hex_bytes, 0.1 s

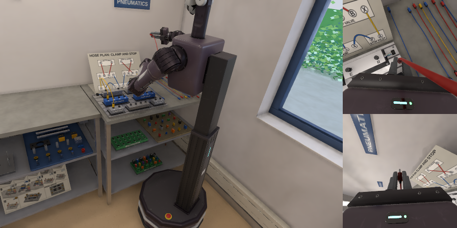R -94 327 1665, -93 10 36, 18 96 20, 13. L -70 663 1584, -7 81 58, 99 2 11, 12. Base. Camera 1612, 7 51 86, 99 -14 0

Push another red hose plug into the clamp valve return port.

78186D87676C7DC86AFFF7B277274386481678CFFF800800800
